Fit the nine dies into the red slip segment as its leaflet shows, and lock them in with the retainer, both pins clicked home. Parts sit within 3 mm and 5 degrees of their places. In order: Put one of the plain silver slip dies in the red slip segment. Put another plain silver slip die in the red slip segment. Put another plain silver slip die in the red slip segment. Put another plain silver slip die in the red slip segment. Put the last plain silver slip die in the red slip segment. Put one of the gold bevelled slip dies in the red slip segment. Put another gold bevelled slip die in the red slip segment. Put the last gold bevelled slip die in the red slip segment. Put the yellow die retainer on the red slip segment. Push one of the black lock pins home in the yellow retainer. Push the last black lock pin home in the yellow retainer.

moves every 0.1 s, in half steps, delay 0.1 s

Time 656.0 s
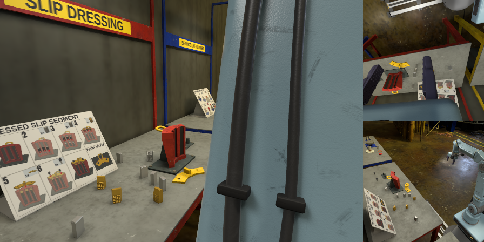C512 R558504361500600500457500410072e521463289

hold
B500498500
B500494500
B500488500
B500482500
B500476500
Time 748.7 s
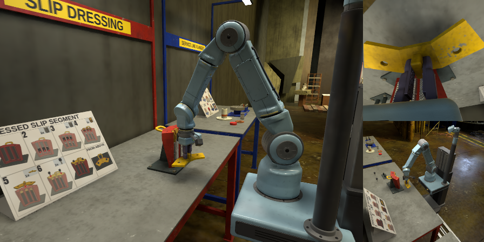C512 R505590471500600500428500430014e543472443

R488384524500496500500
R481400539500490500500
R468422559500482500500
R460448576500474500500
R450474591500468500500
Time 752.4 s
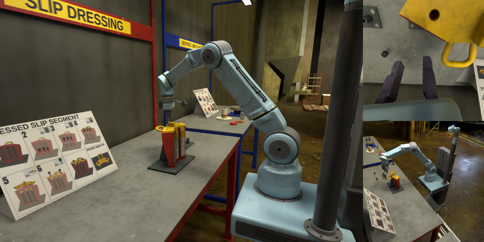C512 R483562526501600499484499401034e534484470

R482564608500434503500
R482568611502434501500
R482568602502442501500
R484570594500452503500
R488568573500468503500
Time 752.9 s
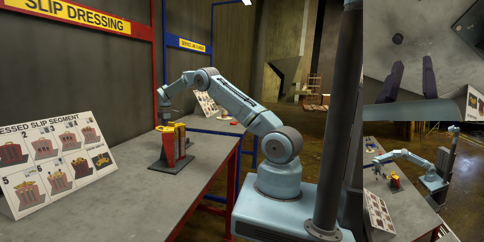C512 R478582558501600499546499411034e528508495

R492562553502484501500
R494546526502494501500
R499534510500498500500
R500514503
hold
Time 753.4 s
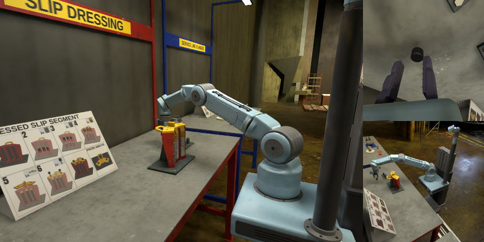C512 R477595568500600499557499418034e526526506

hold
hold
R500510497
R500522497
R500526497
R500524497
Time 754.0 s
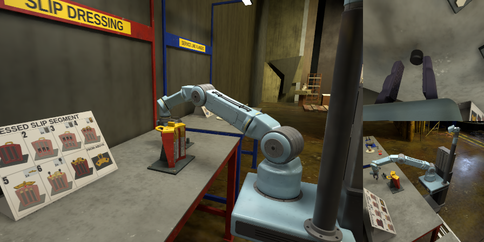C512 R476597568500600500556499417034e526527506

R500518500
R500514500
hold
hold
hold
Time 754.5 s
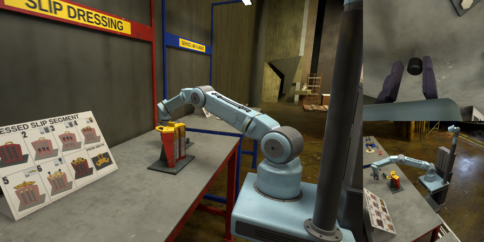C512 R477602568500600499556499417034e526528507

R500500500500500500466
hold
hold
hold
hold
hold
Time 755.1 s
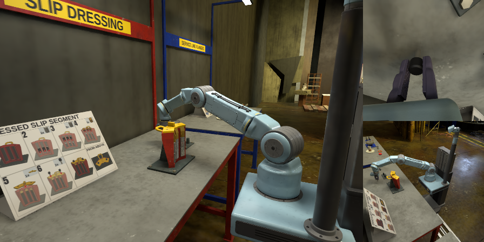C512 R477602568500600499556499417021e526528507

hold
hold
R500476500
R501448498
R506424487
R512414471
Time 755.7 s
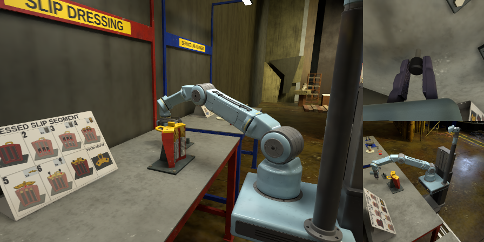C512 R477596568500600500556500417021e526526506

R520410449
R527414434
R533420421501500498500e531394429
R537426413e534400422
R538430412e540410424
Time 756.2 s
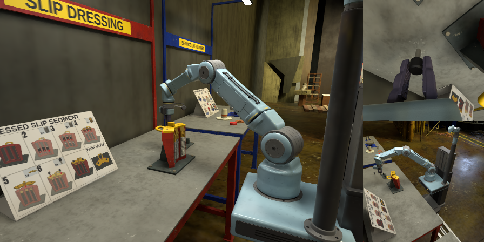C512 R484571550500600501557500418021e533500492

R537434413
R536436410
R537440413
R533450421
R527464434
